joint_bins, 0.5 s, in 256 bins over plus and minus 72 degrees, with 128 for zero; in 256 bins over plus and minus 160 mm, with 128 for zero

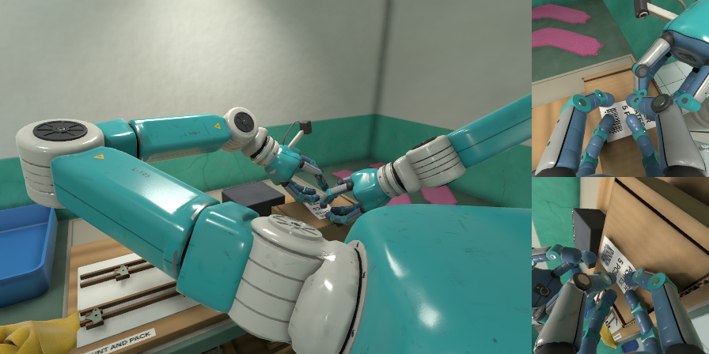R joints 128 22 -99 104 -128 28 131, 401 197 117, 36 71 -60, -82 -6 -57, 18, tips 0 -16 123, 15 0 123, 0 16 123, -15 0 123. L joints 79 95 -66 119 -41 46 -93, 434 225 142, 19 -76 -62, -58 -60 55, 24, tips 0 18 123, 19 0 123, 0 -19 123, -19 0 123. Torso joints 298. Base. Camera -200 258 415, 92 11 -37, 12 -99 0

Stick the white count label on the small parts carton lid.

128 128 128 128 128 128 128 71 128 128 128 128 128 128 128 128 128 128 128 128 122 126 126 128 127 124 123 49 128 128 128 128 128 128 128 128 128 128 128 128 128 128 128 128
